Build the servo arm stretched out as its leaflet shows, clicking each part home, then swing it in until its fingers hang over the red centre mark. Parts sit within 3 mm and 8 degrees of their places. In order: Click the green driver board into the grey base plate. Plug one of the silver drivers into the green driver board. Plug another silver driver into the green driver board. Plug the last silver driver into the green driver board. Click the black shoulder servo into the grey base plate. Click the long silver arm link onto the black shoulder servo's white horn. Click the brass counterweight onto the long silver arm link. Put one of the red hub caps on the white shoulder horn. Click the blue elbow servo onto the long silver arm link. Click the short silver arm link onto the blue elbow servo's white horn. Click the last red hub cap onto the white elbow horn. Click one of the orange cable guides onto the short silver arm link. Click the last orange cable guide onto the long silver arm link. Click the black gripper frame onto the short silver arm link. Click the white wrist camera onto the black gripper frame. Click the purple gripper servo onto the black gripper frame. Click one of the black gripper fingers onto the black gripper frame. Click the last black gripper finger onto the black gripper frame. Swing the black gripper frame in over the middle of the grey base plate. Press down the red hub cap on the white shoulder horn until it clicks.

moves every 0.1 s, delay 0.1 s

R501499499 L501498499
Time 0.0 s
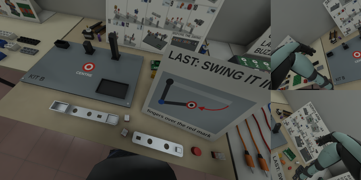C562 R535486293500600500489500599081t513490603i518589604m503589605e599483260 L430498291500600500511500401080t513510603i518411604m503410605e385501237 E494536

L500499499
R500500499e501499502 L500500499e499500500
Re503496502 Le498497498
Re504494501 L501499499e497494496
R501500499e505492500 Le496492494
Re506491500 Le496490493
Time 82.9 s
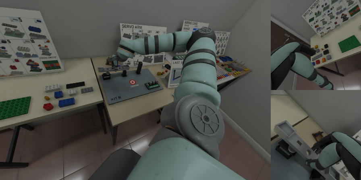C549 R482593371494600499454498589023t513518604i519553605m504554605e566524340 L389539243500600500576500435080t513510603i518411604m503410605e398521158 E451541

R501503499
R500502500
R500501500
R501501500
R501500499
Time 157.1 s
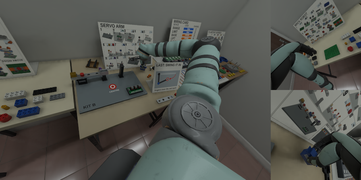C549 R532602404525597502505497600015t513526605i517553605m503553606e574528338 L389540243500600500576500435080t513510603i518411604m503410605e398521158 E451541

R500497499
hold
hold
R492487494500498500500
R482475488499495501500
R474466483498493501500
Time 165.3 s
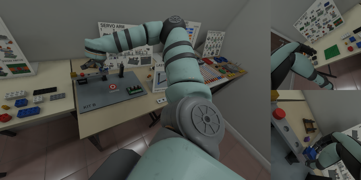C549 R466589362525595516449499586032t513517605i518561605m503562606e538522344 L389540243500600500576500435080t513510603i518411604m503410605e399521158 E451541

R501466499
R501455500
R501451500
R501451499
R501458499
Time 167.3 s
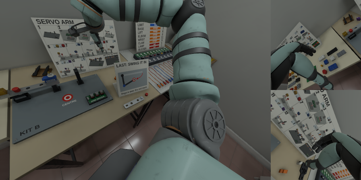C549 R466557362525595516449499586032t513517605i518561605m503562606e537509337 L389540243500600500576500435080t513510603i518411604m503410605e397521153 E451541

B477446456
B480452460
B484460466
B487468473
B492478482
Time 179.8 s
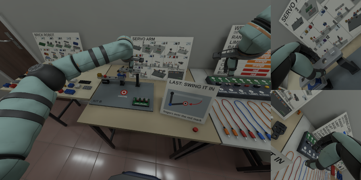C547 R593558329527595488544499590032t513517605i518561605m503562606e615510252 L489580374495600504493504400023t512480605i518445605m503444605e427543306 E509532

L500502498
L499503499
L499503499
L499503498
L500503497
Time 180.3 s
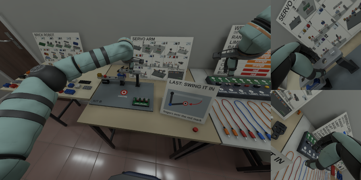C547 R593558329527595488544499590032t513517605i518561605m503562606e615510252 L489583374494600503492503400023t512480605i518445605m503444605e427544306 E509532

L500502498
L499501498
L499500499
hold
L500498500
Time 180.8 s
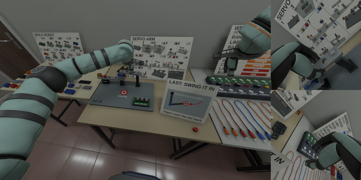C547 R593558329527595488544499590032t513517605i518561605m503562606e615510252 L489584374494600503492503400023t512480605i518445605m503444605e427545306 E509532

L500498500
L499498500
L499498500
L499498499t502483496i499512496m500504499
L498498497
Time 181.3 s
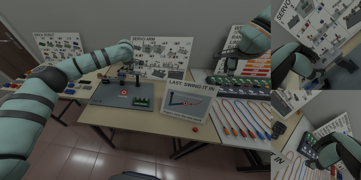C547 R593558329527595488544499590032t513517605i518561605m503562606e615510252 L489584375494600503492503400023t513480605i518445605m503444605e427545307 E509532

hold
L497499498
L496499499
L497498499500500499500
L498498499499500498500
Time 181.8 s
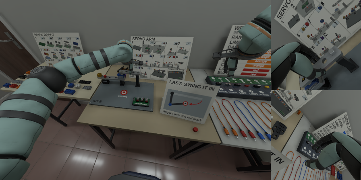C547 R593558329527595488544499590032t513517605i518561605m503562606e615510252 L488584374494600503492503400023t513480605i517445605m503444605e426545306 E509532

L499499499499500497500
L500499499500500496500
L499499499500500496500
hold
L500498498500500499500
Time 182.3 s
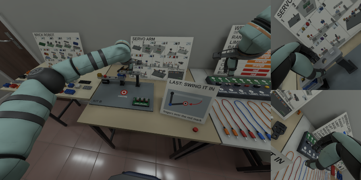C547 R593558329527595488544499590032t513517605i518561605m503562606e615510252 L488585374500600502492502400023t513480605i517445605m503444605e425546306 E509532

hold
hold
L499501499
L499504499500501500500
L499504498
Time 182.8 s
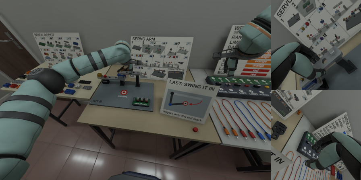C547 R593558329527595488544499590032t513517605i518561605m503562606e615510252 L488585374501600502491502400023t512480605i517445605m503444605e424546306 E509532

L499504498
hold
hold
L499501499
L499498499
L500496499
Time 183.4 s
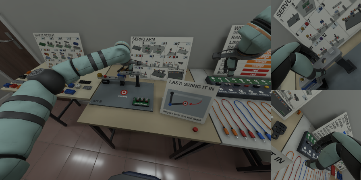C547 R593558329527595488544499590032t513517605i518561605m503562606e615511253 L488586374501600502491502400023t513480605i517445605m503444605e424547306 E509532

L500495499
L499495498
L499496498
hold
hold
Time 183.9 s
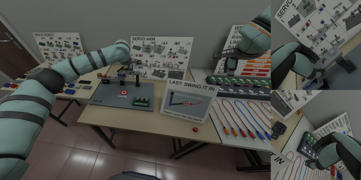C547 R593558329527595488544499590032t513517605i518561605m503562606e615510252 L488584374501600502491502400023t513480605i517445605m503444605e424546306 E509532

L499500499500501499500t501484496
L499502498
L499503498
L499502498499501500500
L500504498
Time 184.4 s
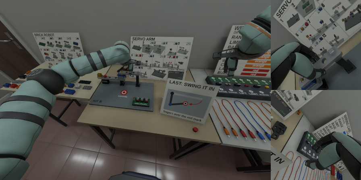C547 R593558329527595488544499590032t513517605i518561605m503562606e615510252 L488586374502600502490502401023t512480605i517445605m503444605e424547306 E509532

L500506499
L499506499
L499505499
L499501499500500500500
L499497499
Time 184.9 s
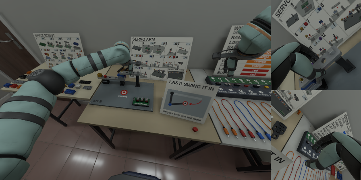C547 R593558329527595488544499590032t513517605i518561605m503562606e615511253 L488586374502600502489502401023t512480605i517445605m503444605e424547306 E509532

L499495499
L499494499
hold
L500495498
L500496498
hold
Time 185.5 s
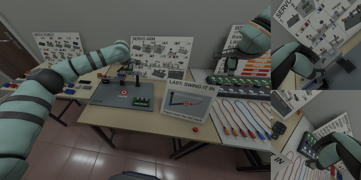C547 R593558329527595488544499590032t513517605i518561605m503562606e615510252 L488585374502600501489502401023t512480605i517445605m503444605e424546305 E509532

Lt500488497i500510497m500503499
Lt500496499i500503499m500501499
Lt500501500i500499500m500499500
Lt500501500i500499500m500499500
Lt500501500i500498500m500498500
Lt500502500i500498500m500497500
Lt500505500i500494500m500494500
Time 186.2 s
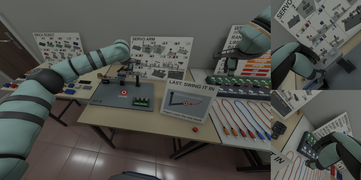C547 R593558329527595488544499590032t513517605i518561605m503562606e615510252 L488584374502600502489502401027t512482605i517443605m503442605e424546306 E509532

Li500493500m500493500
Li501494500
Lt501501500
hold
hold
L499496498
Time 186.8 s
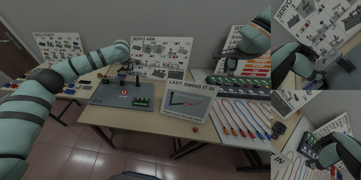C547 R593558329527595488544499590032t513517605i518561605m503562606e615510252 L488584374502600502489502401039t513487605i518435605m503435605e424546306 E509532

L501486495500501500500
L504477488500503500500
L511479471500506500500
L519486455500510500500
L524494447500513500500e494493498
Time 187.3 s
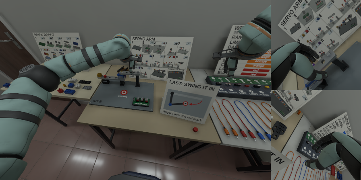C547 R593558329527595488544499590032t513517605i518561605m503562606e615510252 L492577365502600502482502402039t513487605i518435605m503435605e422543305 E509532

L527500445500514500500
L529504446499515500500
L530507447499517500500
L532509448499518500500
L534510449499518500500
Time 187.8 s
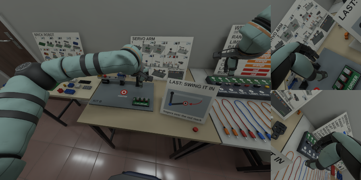C547 R593558329527595488544499590032t513517605i518561605m503562606e615510252 L508578336502600503455503411039t513487605i518435605m503435605e422541305 E509532

L536511451500518500500
L537512453500518500500
L539514455500519500500
L541515458500518499500
L543516461500517499500
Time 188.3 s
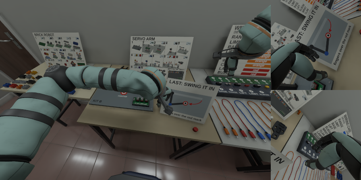C547 R593558329527595488544499590032t513517605i518561605m503562606e615510252 L530586311502600503427503432039t513487605i518435605m503435605e436546308 E509532

L545517464500517499500
L548519468500517499500
L549521473500515499500
L546522481500512499500
L540521488500510499500
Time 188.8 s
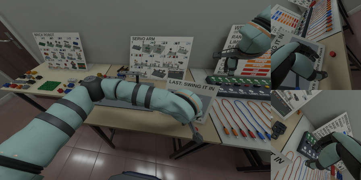C547 R593558329527595488544499590032t513517605i518561605m503562606e614510252 L556597294503600502410503457039t513487605i518435605m503435605e460555306 E509532

L528518494500507499500
L517514498501505498500
L507508500
hold
L499499500
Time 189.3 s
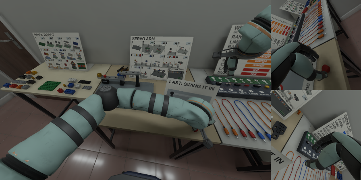C547 R592558329527595488544499590032t513517605i518561605m503562606e614510252 L568605292504600502406504466039t513487605i518435605m503435605e472562301 E509532

hold
L499498500500500500500
hold
L499498499t500501500i500499500m500501500
Lt500506501i499493501m500509496
Lt500514501i497484501m501522483
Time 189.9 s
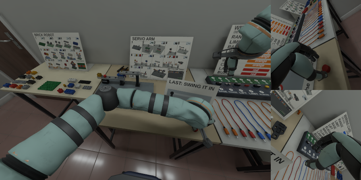C547 R592558329527595488544499590032t513517605i518561605m503562606e614510252 L568605293504600502406504466039t513487605i518435605m503435605e472562301 E509532

Lt500520499i496480499m502526466
Lt500517497i496484497m502517467
Lm501507479
Li499497499m500501490
Lm500501495
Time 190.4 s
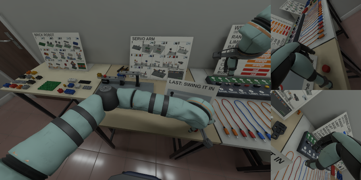C547 R592558329527595488544499590032t513517605i518561605m503562606e614510252 L568605293504600502406504466058t513508604i513412604m505463568e472562301 E509532

Lt500501500m500500496
Lm500500498
hold
hold
L499500500t500490501i500504501
L498502500t500485501i500510501
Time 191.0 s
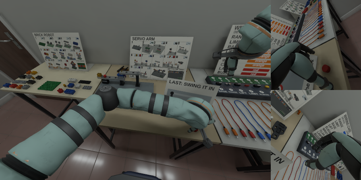C547 R592558329527595488544499590032t513517605i518561605m503562606e614510252 L568605293504600502406504466060t513510603i513411604m505463562e472562301 E509532

L498503500t500484501i500511501
L498503500t500486500i500513500
L498503500t500487500i500513500
L498502500t500495500i500512500
L499503499t500496500i500505500
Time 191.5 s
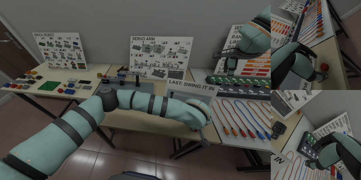C547 R592558329527595488544499590032t513517605i518561605m503562606e614510252 L568608293504600502406504466028t513488604i513431605m505463562e471564301 E509532

L499503499i500505500
L499503499t500498500
L499503499t500499500i500502500
L499505499t500495499i500506499m500500499
L499506499t500499500i500501500m501500500
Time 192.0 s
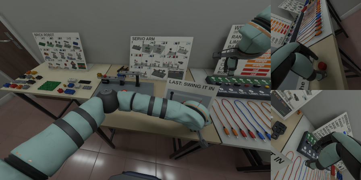C547 R592558329527595488544499590032t513517605i518561605m503562606e614510252 L568611293504600502406504466022t513485604i513437605m505463562e471565300 E509532

L499503499t500496500i500505500m500500499
Lt500501500i500498500m500500501
Lt500501500
Lt500496500i500504500
Lt500496500i500504500
